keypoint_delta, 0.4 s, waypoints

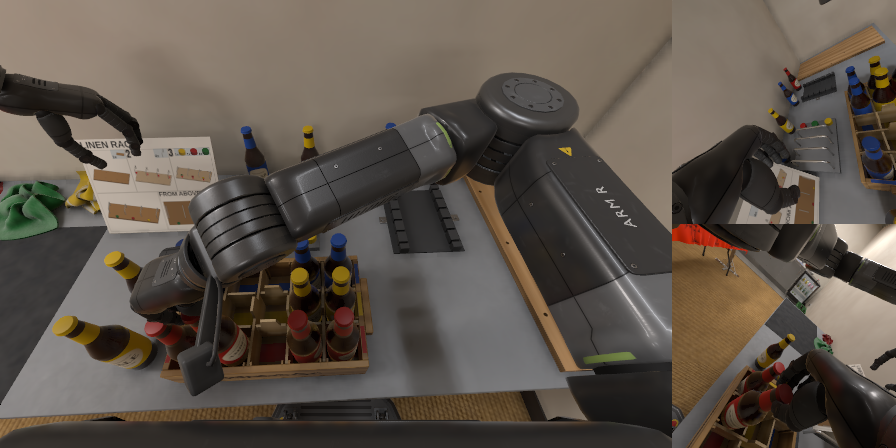R -196 365 124, -8 100 5, -100 -8 -3, 19, tips 15 30 124, 21 64 126, 4 64 126, -13 58 121, -28 60 109. L -377 284 370, 7 100 5, -82 9 -57, 40, tips 15 -19 125, 21 -74 125, 4 -74 126, -13 -75 122, -28 -76 110. Base. Head 0 52. Camera 1428, 0 79 61, 100 0 0

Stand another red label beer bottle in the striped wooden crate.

R501523500484499499514502500t502516495i499489497m500495498r500500500l500500500 L500500500497500497504500503t500500500m500500500r500500500l500501500 B500500500 E499500
